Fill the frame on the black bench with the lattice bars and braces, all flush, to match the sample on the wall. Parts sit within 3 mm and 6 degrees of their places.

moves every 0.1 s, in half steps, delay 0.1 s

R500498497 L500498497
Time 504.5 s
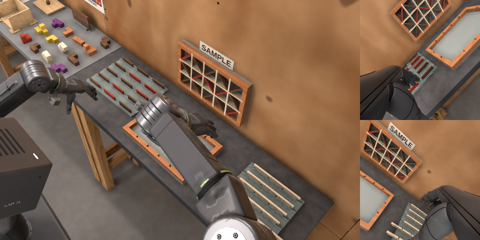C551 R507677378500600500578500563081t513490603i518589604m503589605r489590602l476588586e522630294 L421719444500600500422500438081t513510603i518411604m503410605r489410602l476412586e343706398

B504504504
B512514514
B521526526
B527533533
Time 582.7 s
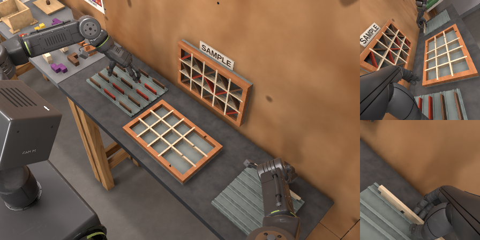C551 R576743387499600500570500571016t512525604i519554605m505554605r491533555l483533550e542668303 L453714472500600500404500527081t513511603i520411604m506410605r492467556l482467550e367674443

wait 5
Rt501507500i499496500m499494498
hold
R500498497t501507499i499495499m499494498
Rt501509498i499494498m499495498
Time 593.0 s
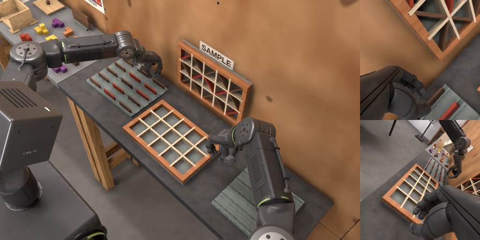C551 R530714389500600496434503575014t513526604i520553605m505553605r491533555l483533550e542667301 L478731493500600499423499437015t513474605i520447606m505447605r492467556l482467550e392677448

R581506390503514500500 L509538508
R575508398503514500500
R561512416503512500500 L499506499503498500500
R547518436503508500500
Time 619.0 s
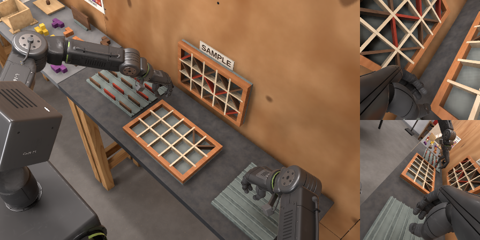C551 R550717363500600500443500582014t513526604i520553605m505553605r491533555l483533550e540671276 L485734472502600501406502465016t513475605i520446606m505446606r492466555l482467550e393667447

L423502618501472501500
L421502619500472500500e484512501
L423498620500472500500
L421498619500472500500
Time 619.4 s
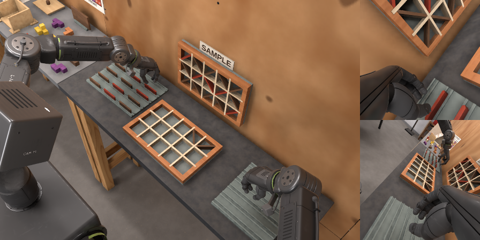C551 R550717363500600500443500582014t513526604i520553605m505553605r491533555l483533550e540671276 L470735494501600500414501449016t513475605i520446606m505446606r492466555l482467550e387670447

L421498616501472501500
L422500613501472501500
L423504609501474501500
L431512597501476501500
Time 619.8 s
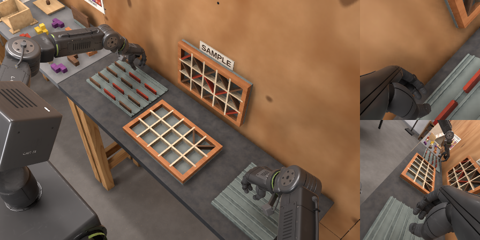C551 R550717363500600500443500582014t513526604i520553605m505553605r491533555l483533550e540671276 L459735511501600500422501438016t513475605i520446606m505446606r492466555l482467550e387672448

L446520575501480501500
L466524549
L483518526
hold
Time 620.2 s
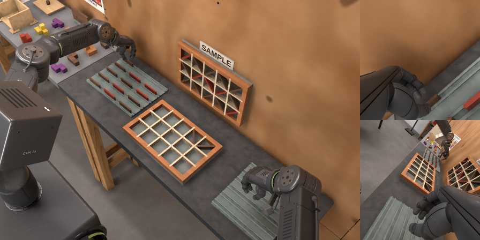C551 R550717363500600500443500582014t513526604i520553605m505553605r491533555l483533550e540671276 L450738525500600499429500429016t513475605i520446606m505446606r492466555l482467550e393678448

hold
hold
hold
L499498496500498500500
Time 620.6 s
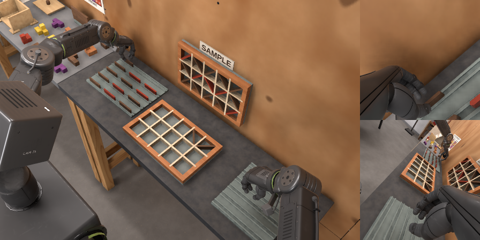C551 R550717363500600500443500582014t513526604i520553605m505553605r491533555l483533550e540671276 L449739526500600500430500429016t513475605i520446606m505446606r492466555l482467550e395680447

hold
L496506498
L494516500
L494524500
